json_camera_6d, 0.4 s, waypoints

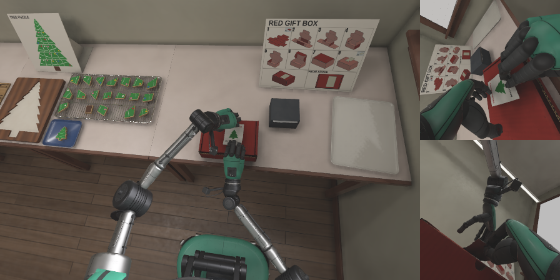R 86 16 902, 17 -78 61, -14 -63 -77, 0, tips 16 40 124, 21 50 126, 4 51 125, -13 46 121, -28 49 109. L 59 -55 936, -10 8 99, -97 23 -11, 70, tips 15 -5 124, 21 -90 125, 4 -89 125, -12 -90 122, -28 -91 109. Base. Camera 1764, -12 -37 -92
{"right": {"position": [0.086, 0.016, 0.902], "rotation": [-0.976, -0.049, 0.212, -0.135, -0.628, -0.766], "gripper": 0.000, "thumb": [0.016, 0.040, 0.124], "index": [0.021, 0.050, 0.126], "middle": [0.004, 0.051, 0.125], "ring": [-0.013, 0.046, 0.121], "little": [-0.028, 0.049, 0.109]}, "left": {"position": [0.059, -0.055, 0.936], "rotation": [0.240, 0.969, -0.051, -0.966, 0.234, -0.111], "gripper": 0.070, "thumb": [0.015, -0.005, 0.124], "index": [0.021, -0.090, 0.125], "middle": [0.004, -0.089, 0.125], "ring": [-0.012, -0.090, 0.122], "little": [-0.028, -0.091, 0.109]}, "base": [0.000, 0.000, 0.000]}

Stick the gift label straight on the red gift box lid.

{"right": {"position": [0.086, 0.016, 0.902], "rotation": [-0.976, -0.049, 0.213, -0.135, -0.628, -0.766], "gripper": 0.001, "thumb": [0.016, 0.056, 0.118], "index": [0.020, 0.040, 0.122], "middle": [0.004, 0.047, 0.123], "ring": [-0.013, 0.046, 0.121], "little": [-0.028, 0.049, 0.109]}, "left": {"position": [0.059, -0.052, 0.942], "rotation": [0.240, 0.970, -0.051, -0.966, 0.233, -0.111], "gripper": 0.070, "thumb": [0.015, -0.005, 0.124], "index": [0.021, -0.089, 0.126], "middle": [0.004, -0.089, 0.125], "ring": [-0.012, -0.090, 0.122], "little": [-0.028, -0.091, 0.109]}, "base": [0.000, 0.000, 0.000]}
